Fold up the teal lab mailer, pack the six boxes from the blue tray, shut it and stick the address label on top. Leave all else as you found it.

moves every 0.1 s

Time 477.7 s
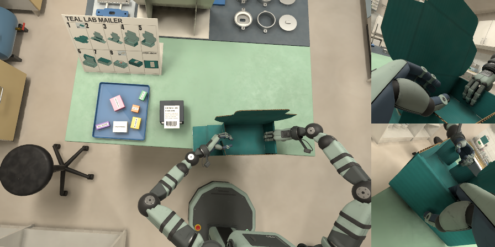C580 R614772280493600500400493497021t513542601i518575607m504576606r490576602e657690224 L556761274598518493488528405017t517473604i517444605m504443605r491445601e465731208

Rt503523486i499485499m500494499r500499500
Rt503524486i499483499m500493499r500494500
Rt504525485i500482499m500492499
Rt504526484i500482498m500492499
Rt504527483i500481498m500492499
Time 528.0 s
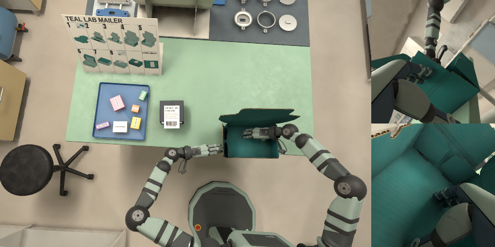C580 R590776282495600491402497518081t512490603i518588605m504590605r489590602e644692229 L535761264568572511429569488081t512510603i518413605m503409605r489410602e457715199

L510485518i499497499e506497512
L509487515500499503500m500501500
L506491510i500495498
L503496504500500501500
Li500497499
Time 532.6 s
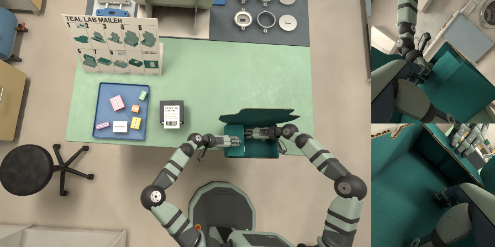C580 R590776281496600491402497518081t512490603i518588605m503590605r489590602e644692229 L555764272545589501411545497081t512510603i518411604m503409605r489410602e472706219

L504515500500501510500
L502511500500500508500m501501500
L501505500500500504500m500501500
Lm500501500
Lm499501500
Rm500495502 Lm499502500
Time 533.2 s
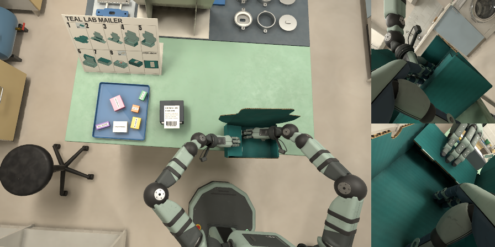C580 R590776281496600491402497518081t512490603i518588605m503590605r489590602e644692229 L555767272538593501407538497081t512510603i518411604m504409605r489410602e475704221

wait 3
Lm500502500
hold
Li501500500m500503501
hold
L500501501500500502500t500493501m500502500r500503500
L501502503500501505500t500491501m500501500r500505500
L502503505500501508500t500492501i499500500
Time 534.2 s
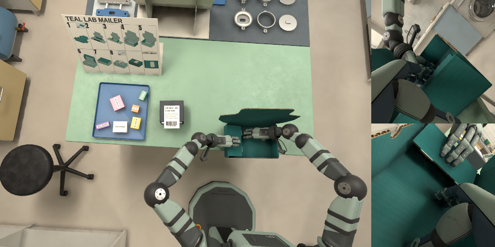C580 R590776282496600491402497518081t512490603i518588605m503590605r489590602e644692229 L555768272535594501406535498081t513505604i518411604m504410605r490413602e476703222

Rm499495502 L502502507500501509500t500494500i499500500r500499500
L501503507499501509500t500494500r500499500
L500503506499501509500t500495500r500499500
L501504505500501509500t500494500
L501506503500500509500t500492500
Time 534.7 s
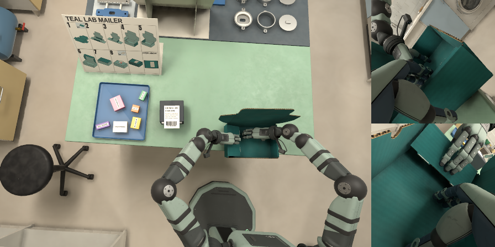C580 R590776282495600491402497518081t512490603i518588605m503590605r489590602e644692229 L555769275522598500402522500074t513496604i518410604m504410605r490412602e483698226

Rm499494502 L501508502500500509500t500491500e512497507
L500509501500500509500t500490500
L500508501500500508500t500490500
L498505500t500489500
L498503500500500502500t500490500
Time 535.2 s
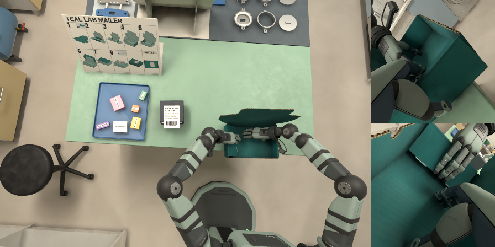C580 R590776282495600491402497518081t512490603i518588605m503590605r489590602e644692229 L554772276508600500400508500058t513481605i517410604m504410605r490412602e488696228

L497502500t500492500
L497502500t500494500
L497502500t500495500
L497502500
L497502500t500497500
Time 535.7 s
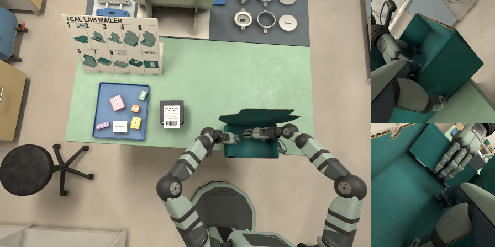C580 R590776282495600491402497518081t512490603i518588605m503590605r489590602e644692229 L553773276507600500400507500049t513472605i517410604m503410605r490412602e487696228

L497501500t500495498i500505502m500503501r500501500
hold
Lt500496498m500504501
L499499499m500503500r500502500
hold
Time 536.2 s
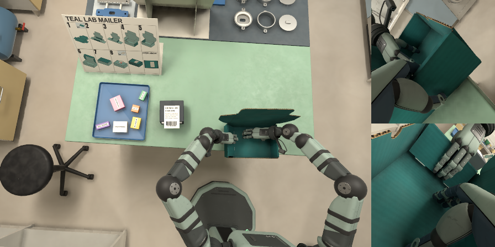C580 R590776282495600491402497517081t512490603i518588605m503590605r489590602e644692229 L552774276507600500400507500043t513467603i518413605m503412606r490413602e487696228

L499499500i500504501
L499499500r500502500
Li500503501
Rm500493503 L499499500
L499499500r500502500
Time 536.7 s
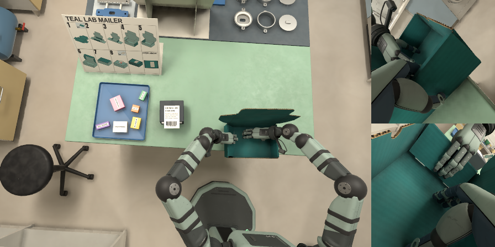C580 R590776282495600491402497518081t512490603i518588605m503590605r489590602e644692229 L552773276507600500400507500041t513467603i518414605m503413605r490415602e487696227

L499499500
L499499500t500498500
Rm499493502 Lr500502501
L498499500
Rm499493501 Lt500499499i500503501m500501500
